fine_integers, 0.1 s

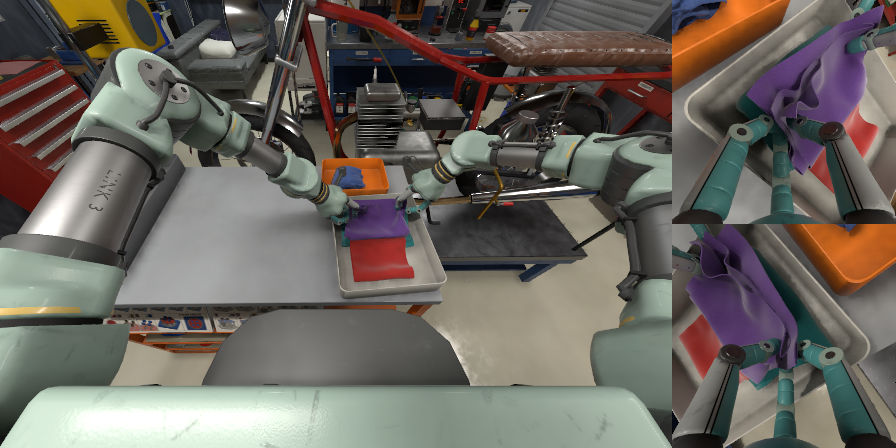R 576 -205 960, 6 47 -88, 40 -82 -41, 1, tips 0 -11 146, 4 6 143, -5 6 143. L 552 -46 948, 21 -56 -80, -15 -83 54, 1, tips 0 11 148, 5 -5 146, -2 -7 146. Base. Head 0 52. Camera 103 -2 1483, 61 0 -79, 0 -100 0
57620,-20550,96011,-26156,-5213,-2087,130,0,-1122,14565,407,564,14276,-480,611,14315,55232,-4615,94804,25293,-1162,3300,123,0,1147,14808,545,-454,14621,-219,-696,14614,0,0,0,0,9067

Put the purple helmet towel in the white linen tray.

58634,-20614,94562,-26621,-4379,75,0,0,408,13739,-702,-379,13428,583,-366,13475,55999,-4471,93726,25961,-288,1074,1192,0,-930,13632,-1348,758,13126,1508,863,13178,-2,-16,-2,-10,9068
